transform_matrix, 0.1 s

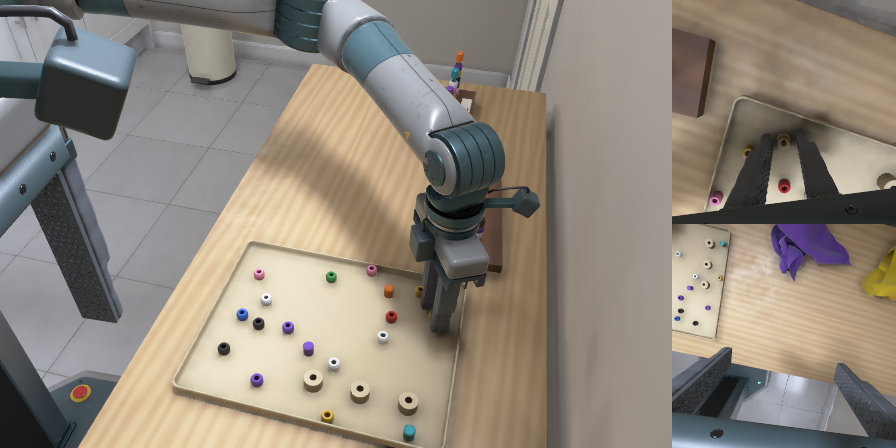R 479 -312 369, 0 0 -100, 0 -100 0, 128. L 709 83 17, 0 0 -100, 39 -92 0, 29. Base. Camera 669 -450 655, -13 72 -68, 98 18 0
right matrix: 1.000 0.000 -0.002 0.479 0.000 -1.000 0.001 -0.312 -0.002 -0.001 -1.000 0.369; gripper: 0.128
left matrix: 0.922 0.386 -0.003 0.709 0.386 -0.922 -0.001 0.083 -0.004 0.000 -1.000 0.017; gripper: 0.029
base: 0.000 0.000 0.000

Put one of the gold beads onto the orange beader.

right matrix: 1.000 0.000 -0.003 0.479 0.000 -1.000 0.000 -0.313 -0.003 0.000 -1.000 0.369
left matrix: 0.922 0.386 -0.003 0.709 0.386 -0.922 -0.002 0.084 -0.004 0.001 -1.000 0.017; gripper: 0.000
